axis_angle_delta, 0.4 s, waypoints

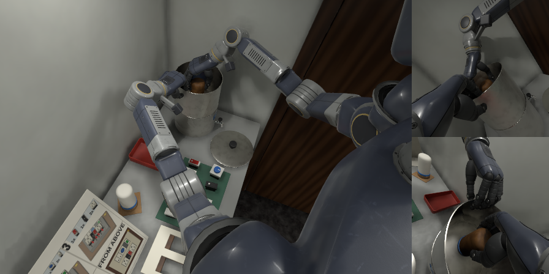R 641 -215 944, 1 0 -100, 59 81 0, 44, tips 15 17 124, 22 76 126, 4 77 126, -12 67 121, -28 70 109. L 625 -129 970, 15 -44 -89, -28 84 -46, 0, tips 15 -39 124, 21 -53 125, 5 -55 124, -13 -65 121, -26 -77 108. Base. Camera 100 284 1638, 40 -43 -81, -64 -76 9

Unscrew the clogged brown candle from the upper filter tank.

right position: -0.1 0.0 0.6; rotation: -0.26 0.94 -0.23 0.5; gripper: 2.9; thumb: 0.2 3.8 -1.2; index: -0.1 -2.5 -0.7; middle: 0.1 -1.7 -0.5; ring: 0.1 -0.4 -0.1; little: 0.0 0.0 0.0
left position: 0.1 0.1 -0.1; rotation: -0.48 0.37 0.79 0.9; gripper: 0.0; thumb: 0.6 -2.4 -1.1; index: 0.0 0.6 -0.3; middle: 0.0 1.2 -0.6; ring: 0.0 0.5 -0.2; little: -0.1 0.4 0.0
base: 0.0 0.0 0.0
